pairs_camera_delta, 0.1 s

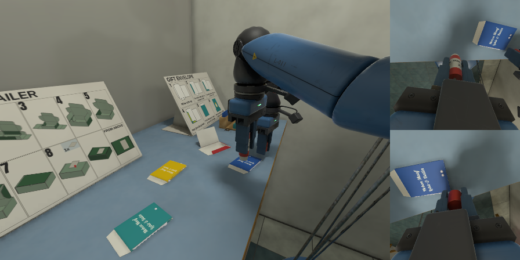R 238 65 617, 2 94 35, 67 -27 69, 26. L 126 39 445, 4 92 38, 67 -31 68, 24. Base. Camera 321, -2 -94 -35

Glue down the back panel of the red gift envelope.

R: position x=-2 y=-8 z=+0 grip=-26 | L: position x=-2 y=-3 z=+11 rotation rx=+0.0 ry=+0.5 rz=+0.2 grip=-24 | base forward=+0 left=+0 turn_left=+0.0
